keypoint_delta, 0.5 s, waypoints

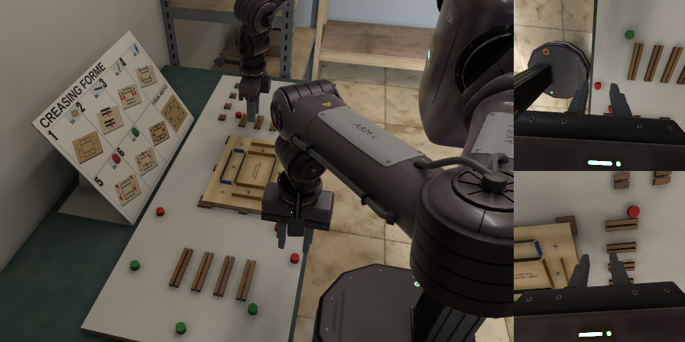R -12 654 938, 0 100 0, 23 0 97, 30. L 64 597 458, 0 100 0, -98 0 22, 32. Base. Camera 733, 0 68 73, 100 0 0

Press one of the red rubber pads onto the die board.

R461522571499500500499500500 L500500500 B500500500
